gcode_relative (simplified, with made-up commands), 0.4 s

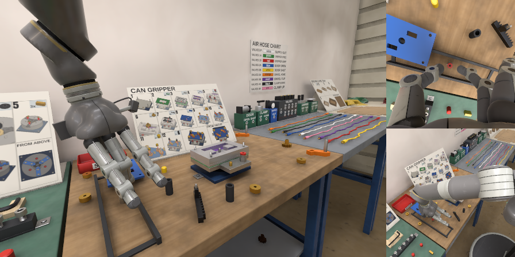R 546 313 62, 1 -19 -98, -95 -29 5, 30, tips 0 -28 176, 30 119 162, 0 26 178, -30 125 157. Base. Camera 153 340 241, 85 -48 -22, -50 -86 -6

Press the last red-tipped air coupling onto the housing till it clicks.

G91 G1 X-0.4 Y1.0 Z-16.6
M100 (index) 0.0 -0.8 2.0
